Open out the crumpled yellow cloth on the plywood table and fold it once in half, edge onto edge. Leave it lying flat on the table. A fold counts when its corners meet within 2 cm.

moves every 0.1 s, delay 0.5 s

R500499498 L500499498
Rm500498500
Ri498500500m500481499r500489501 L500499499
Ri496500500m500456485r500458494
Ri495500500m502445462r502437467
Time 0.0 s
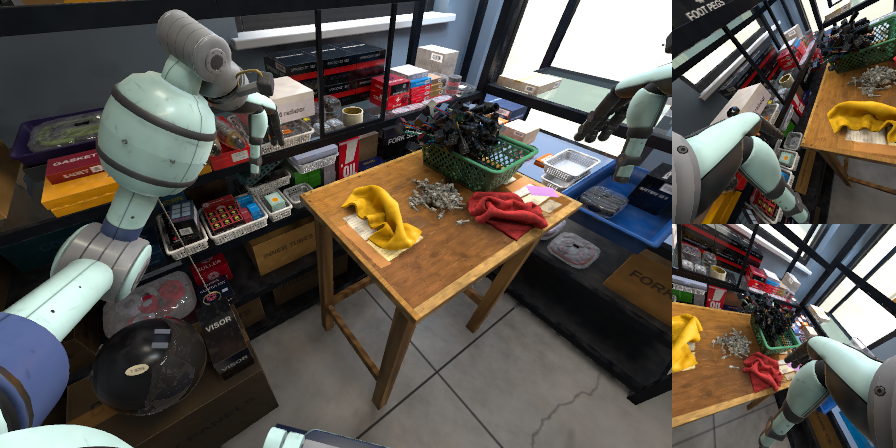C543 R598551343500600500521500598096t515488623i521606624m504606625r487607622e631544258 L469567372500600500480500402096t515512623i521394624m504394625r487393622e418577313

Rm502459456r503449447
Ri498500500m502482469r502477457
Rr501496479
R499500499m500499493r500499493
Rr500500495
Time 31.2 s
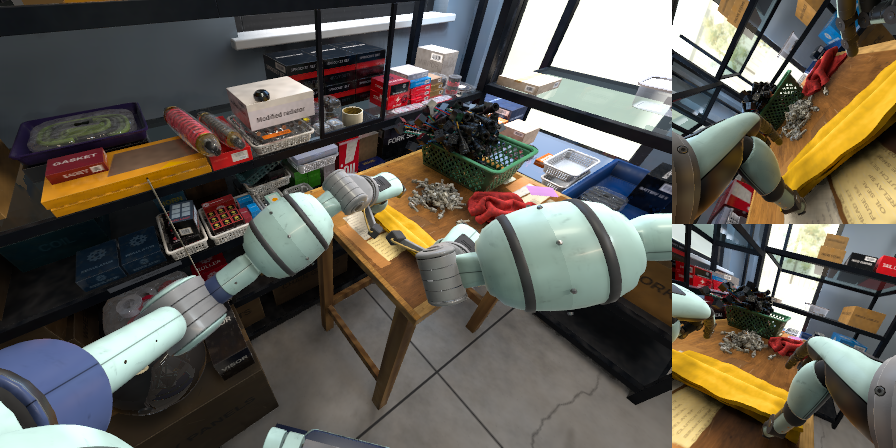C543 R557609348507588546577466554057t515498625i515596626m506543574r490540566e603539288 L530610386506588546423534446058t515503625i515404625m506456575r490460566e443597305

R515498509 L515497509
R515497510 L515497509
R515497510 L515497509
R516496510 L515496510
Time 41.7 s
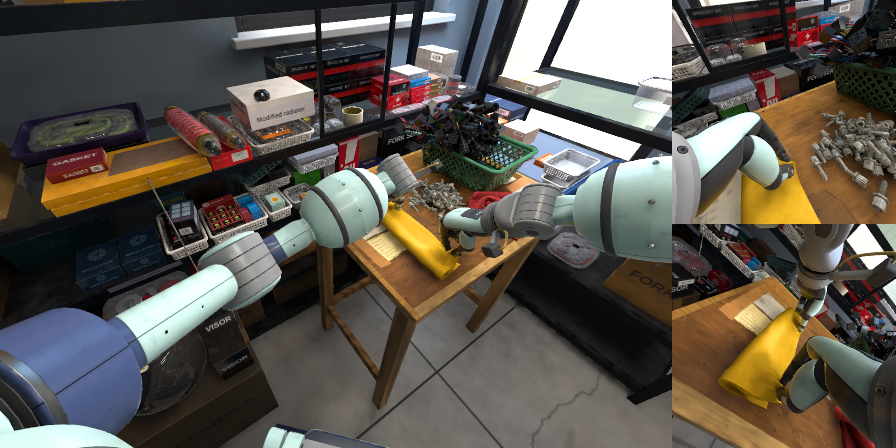C543 R566617356512599508449500586000t515542621i517556623m507544564r490542557e618528275 L539617396536592516540500408000t516462622i517445623m507456564r490458557e466581313

R486485491 L487485491
R486488491 L486487491
R491493493t504525488i505474487 L491492494
L496497497
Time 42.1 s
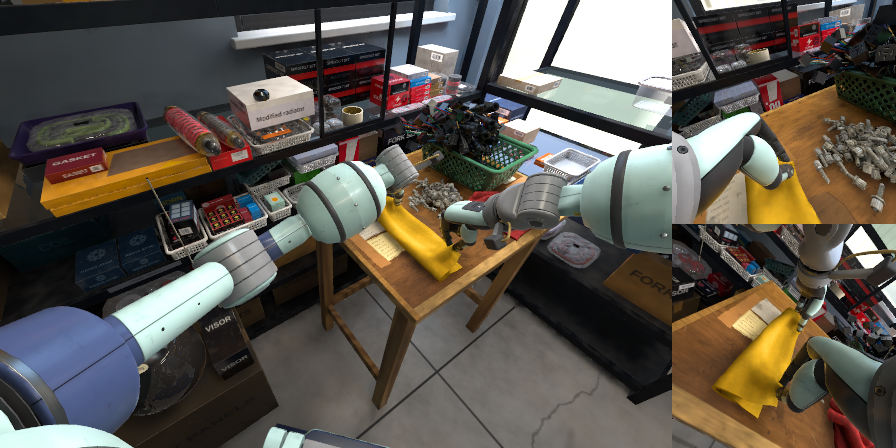C543 R564610355512599508449500586000t515541622i516555624m507545563r490543556e618523274 L537610394536592516541500409000t516462623i516445624m507455563r490457556e462581314

hold
Rt504526488
hold
hold
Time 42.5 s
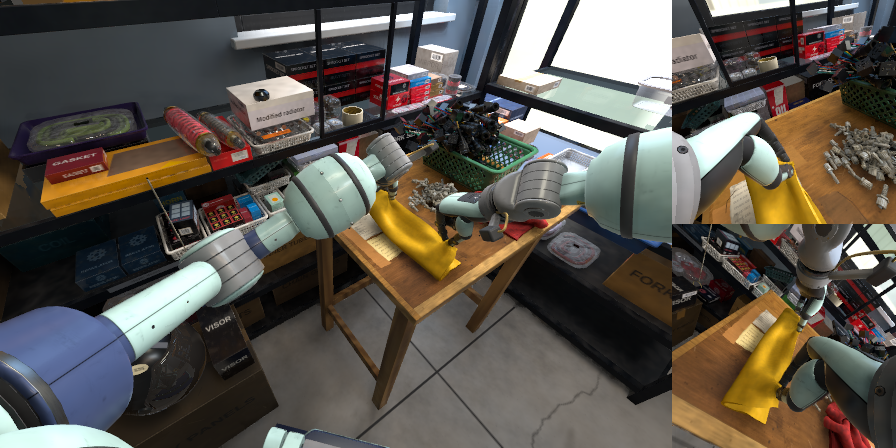C543 R559605353512599507449500586000t515541622i516555624m507545563r490543556e618520273 L532604392536592516541500409000t516461623i516445624m507455563r490457556e458581314

R501503503500496500500 L497502502500496500500
R503507508500492500500t504526487i505473486 L494506505500492500500
R503511510500492500500 L493510505500492500500
R503512508500494500500 L494511504501494500500
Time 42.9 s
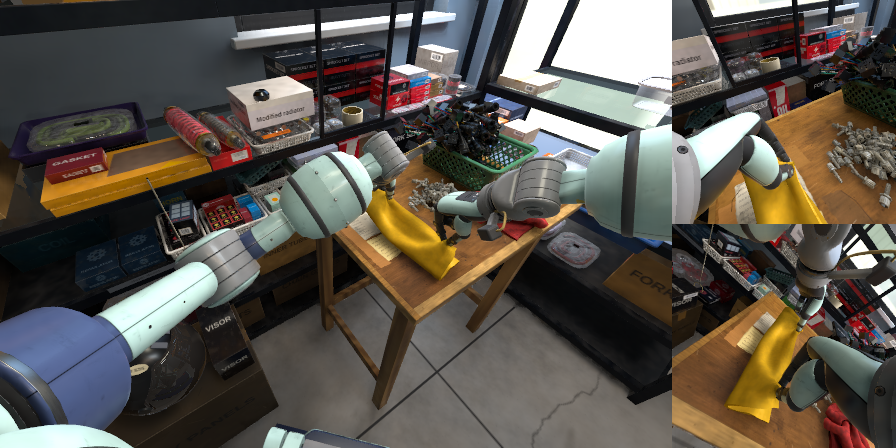C543 R559604352512599507449500586000t515541623i517555624m507545563r490543556e617520273 L532604391536592516541500409000t516461623i516445624m507455563r490457556e457582314

R502512505500496500500 L495511503
R501511502 L497510502500498500500
R500507500500499500500 L497506500e506496501
Le505494502
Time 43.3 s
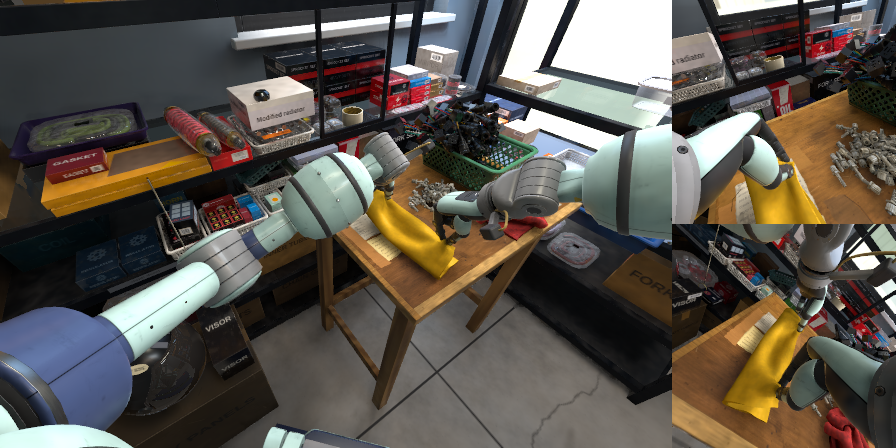C543 R560606355512599508443500582000t515541623i517555625m507545563r490543556e616521275 L530606393535592518547500412000t515461623i516445624m507455563r490457556e458582314

L499498499
hold
hold
R500502497t503521491i504478490m500500502r500500501 L499499499t503479491i504519491m500500502r500501502
